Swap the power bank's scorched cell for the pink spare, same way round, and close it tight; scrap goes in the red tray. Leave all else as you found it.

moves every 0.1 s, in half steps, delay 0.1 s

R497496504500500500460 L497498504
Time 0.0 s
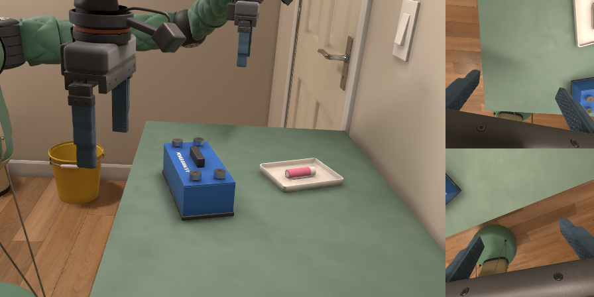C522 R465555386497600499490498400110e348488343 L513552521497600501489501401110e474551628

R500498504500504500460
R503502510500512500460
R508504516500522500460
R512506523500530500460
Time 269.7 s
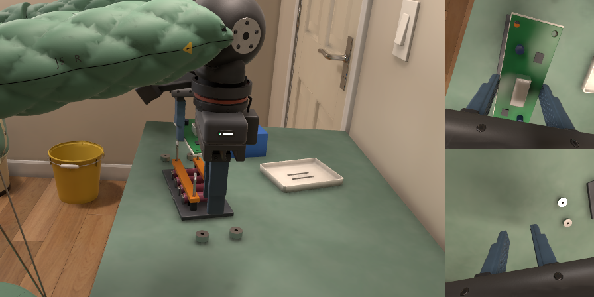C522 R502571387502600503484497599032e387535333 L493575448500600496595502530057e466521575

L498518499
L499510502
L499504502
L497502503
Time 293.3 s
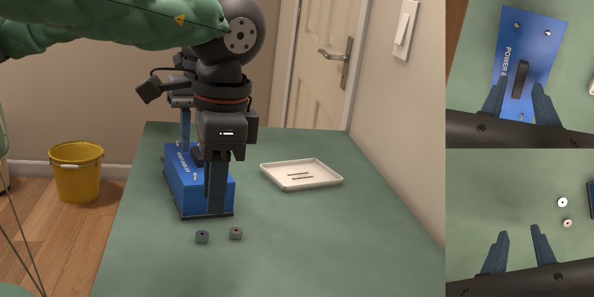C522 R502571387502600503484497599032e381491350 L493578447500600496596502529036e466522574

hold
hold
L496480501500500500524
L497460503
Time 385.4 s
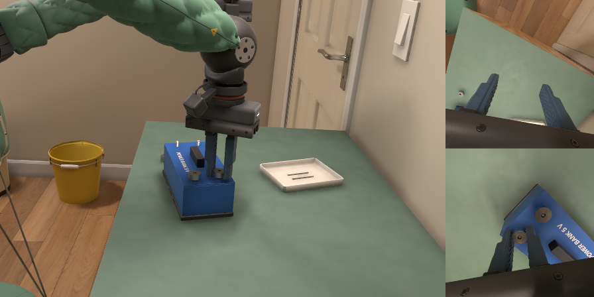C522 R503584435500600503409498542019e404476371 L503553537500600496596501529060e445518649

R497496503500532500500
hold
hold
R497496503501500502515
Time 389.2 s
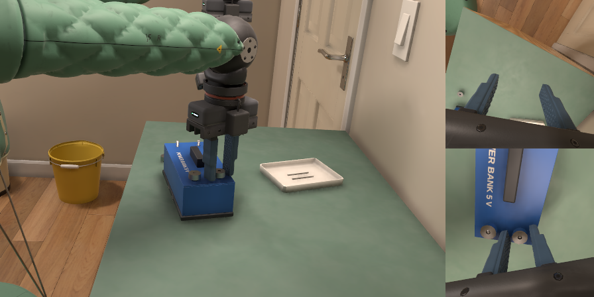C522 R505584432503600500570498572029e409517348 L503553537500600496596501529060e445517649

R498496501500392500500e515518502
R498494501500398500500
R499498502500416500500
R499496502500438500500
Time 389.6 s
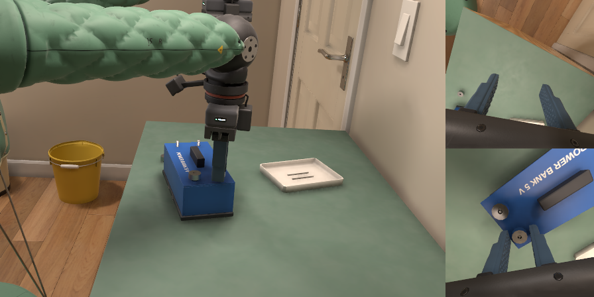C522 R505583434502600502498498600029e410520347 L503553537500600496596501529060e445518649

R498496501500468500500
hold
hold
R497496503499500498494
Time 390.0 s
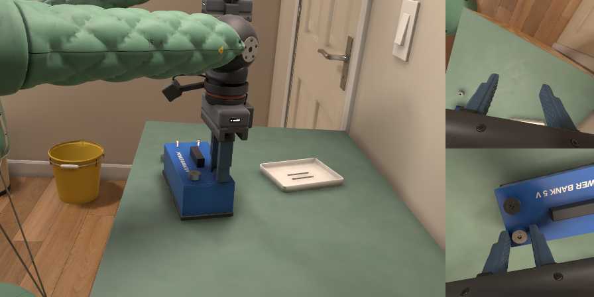C522 R504584434501600502470498595029e410520347 L503553537500600496596501529060e445518649

hold
hold
R498496501500500500494
hold
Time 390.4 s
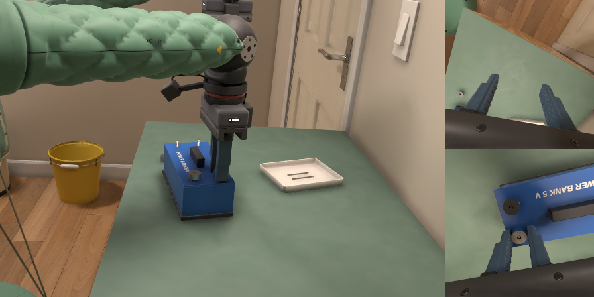C522 R504583435502600502469498595023e410520347 L503553537500600496596501529060e445518649

R499496502500500500494
hold
R499496502500500500494
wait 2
R499496502500522500500
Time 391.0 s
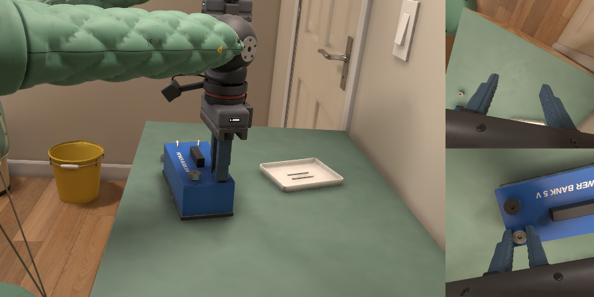C522 R504583435502600502469498595019e410520347 L503553537500600496596501529060e445518649

R499496502500548500500e510500506
R499496502500576500500
R499496502500598500500
R499496502500604500500
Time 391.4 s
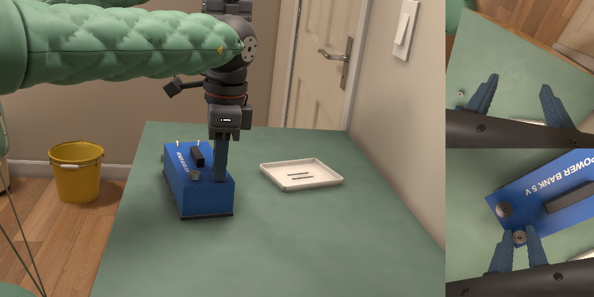C522 R505583434502600502502498600019e410520347 L503553537500600496596501529060e445518649

R499496502500606500500e508488508
R499496502500608500500e508490508
R499496502500606500500e507484511
R499496502499604498500e508482512
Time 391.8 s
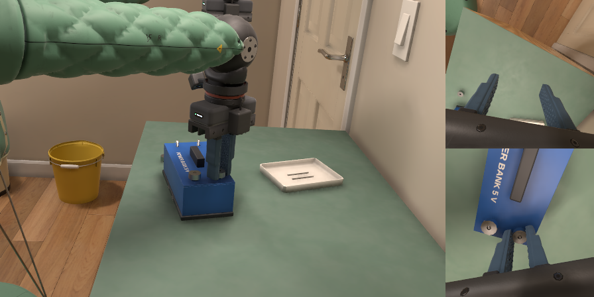C522 R505584432503600499579498561019e409515348 L503553537500600496596501529060e445518649

R498496501499606498500e508480512
R498496501500606500500e508480512
R498496501500608500500e508478514
R498496501500608500500e509478516
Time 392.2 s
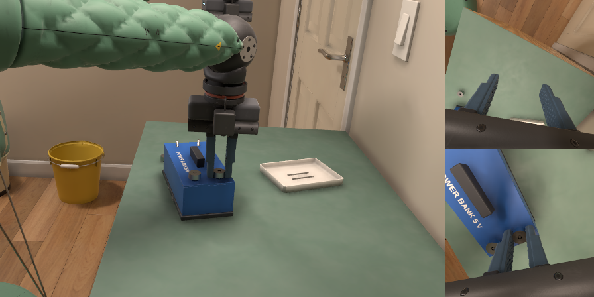C522 R504584431502600498600498496019e409512349 L503553537500600496596501529060e445518649

R498496501500608500500e509476516
R498496501500608500500e509476516
R498496501500606500500e509474518
R498496501500604500500e510472520
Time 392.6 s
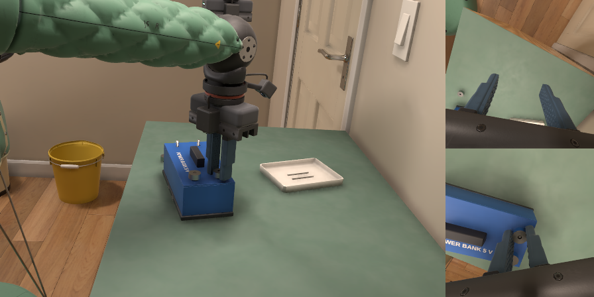C522 R503584431500600497566498425019e408507351 L503553537500600496596501529060e445518649

R498496501500606500500e510470522
R496496501500606500500e511470524
R496496501500604500500e511468524
R496496501500606500500e512466528
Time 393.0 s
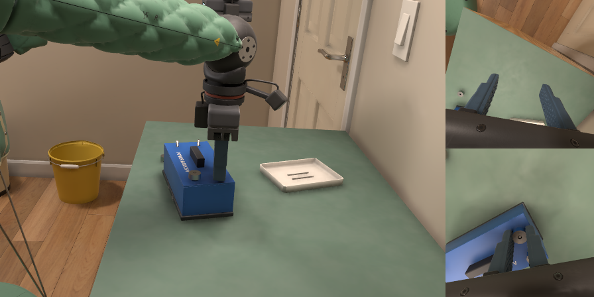C522 R501584432498600499483498401019e406499355 L503553537500600496596501529060e445518649

R497496503500608500500e512464530
R497496503501606502500e513464532
R496496501501604502500e511462534
R496496501498604501500e510458539
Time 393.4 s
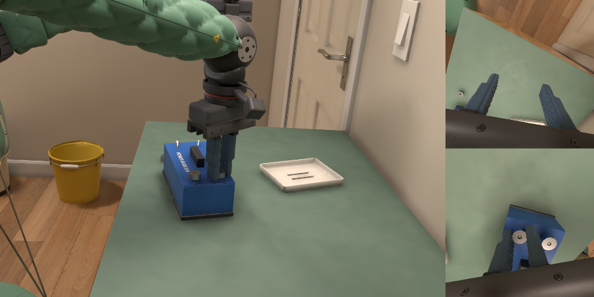C522 R501584433497600501423498436019e406493359 L503553537500600496596501529060e445517649

R497496503498606501500
R497496503498608501500
R497496503500604500500
R497496503500584500500
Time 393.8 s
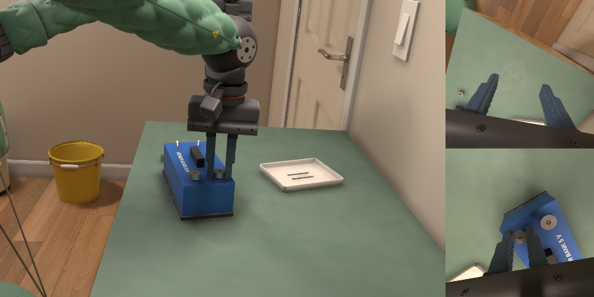C522 R502584435498600503401498510019e405483366 L503553537500600496596501529060e445518649

R498496501500560500500
R498496501500532500500
R498496501500510500500
hold
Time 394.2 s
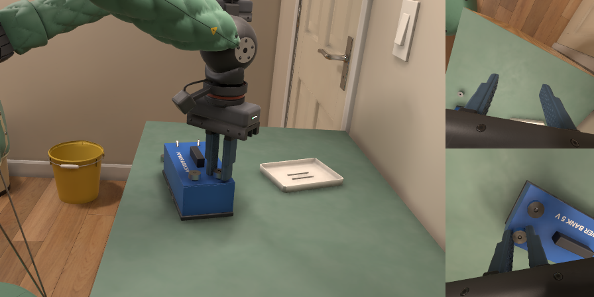C522 R503584435500600503416498554019e404476372 L503553537500600496596501529060e445518649

hold
R499496502498500501515
R499496502498500501510
hold
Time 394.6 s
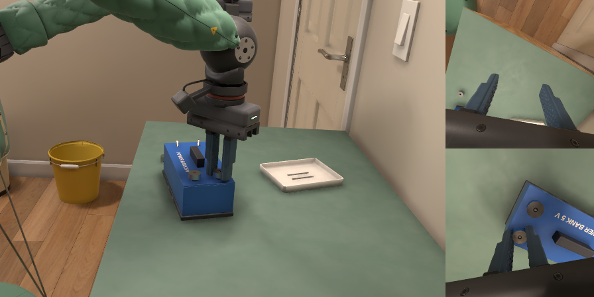C522 R503584435500600503416498555019e404475372 L503553537500600496596501529060e445518649

hold
hold
R496494501
R496494501500496500500
R496496501500478500500
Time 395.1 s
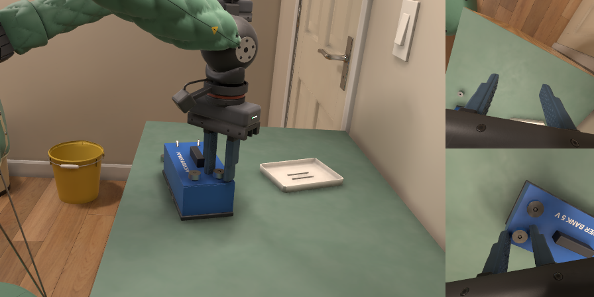C522 R503583435500600503416498555029e404475373 L503553537500600496596501529060e445518649

R499496502500454500500
R499496502500426500500
R498498501500406500500
R498498499500396500500
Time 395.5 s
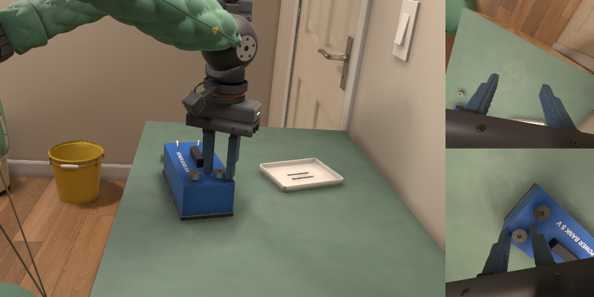C522 R502583435498600503403498524029e404480368 L503553537500600496596501529060e445518649

R498498501500392500500
R497498503500394500500
R497496503500394500500
R499496502500392500500
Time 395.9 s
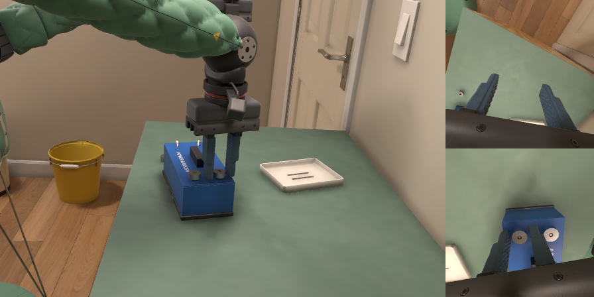C522 R501584433497600501414498449029e406491360 L503553537500600496596501529060e445518649

R499496502500394500500
R498496501500394500500
R496498501500394500500e519540487
R497498503500394500500e520538488
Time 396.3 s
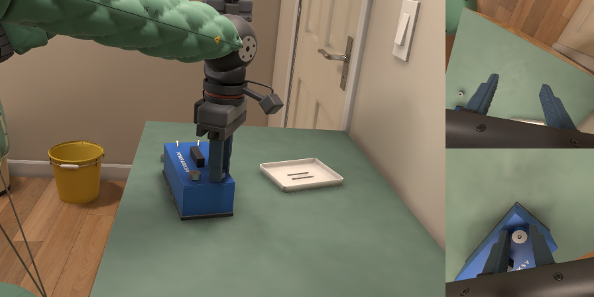C522 R501583432497600499478498403029e406499355 L503553537500600496596501529060e445518649

R499498502500392500500e519532493
R499496502500392500500e519528495
R499496502500394500500e517528495
R499496502500396500500e518524497
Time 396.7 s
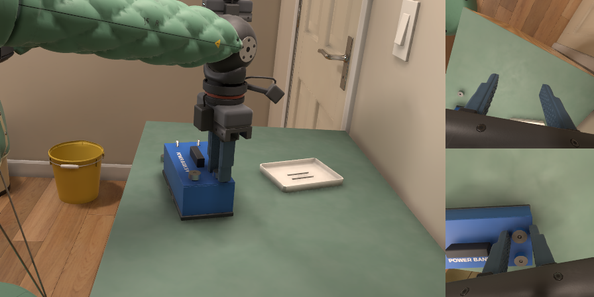C522 R502583431499600497555498416029e408506352 L503553537500600496596501529060e445518649

R498496501500392500500e516524498
R498496501500392500500e516522498
R496498501499394498500e516522498
R497496503499394498500e516520500
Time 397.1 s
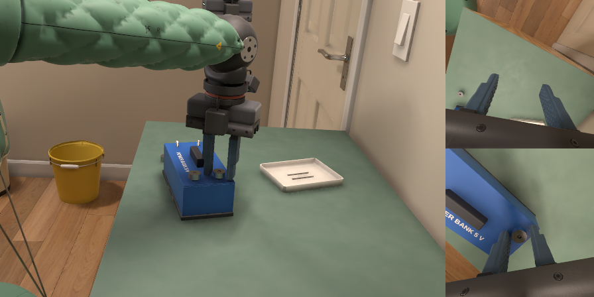C522 R504583431501600498598499481029e409512349 L503553537500600496596501529060e445518649

R497496503500394500500e516520500
R499498502500392500500e517520502
R499498502500394500500e515516502
R499496502500392500500e515516502
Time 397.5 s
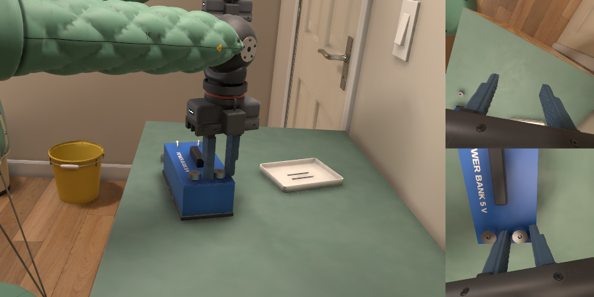C522 R505584432503600499583498556029e409516348 L503553537500600496596501529060e445517649

R496496501500392500500e515516502
R498496501499394498500e513514501
R498496501500400500500e513514503
R498496501500414500500e513512503
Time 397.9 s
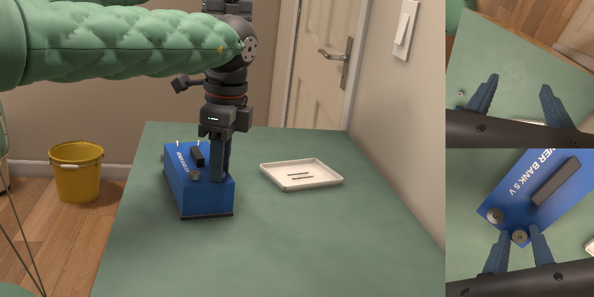C522 R505583434503600501517498598029e410519347 L503553537500600496596501529060e445517649

R498496501500438500500e513508503
R497496503500468500500
R497498503500488500500
hold
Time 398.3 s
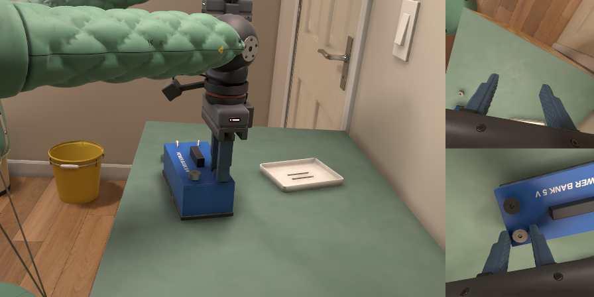C522 R504583435501600503470498595029e411521346 L503553537500600496596501529060e445517649

R498496501500502500471
hold
hold
hold
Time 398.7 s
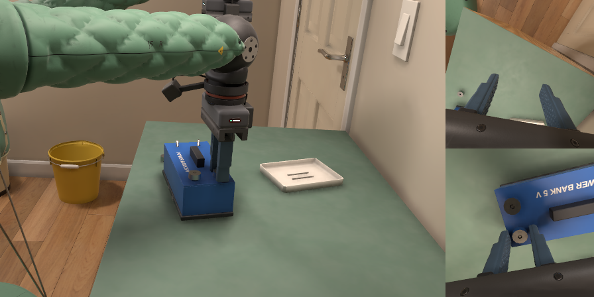C522 R504583435501600503470498595020e411521346 L503553537500600496596501529060e445517649

hold
hold
R499496502500520500500
R499496502500546500500
R499496502499572498500
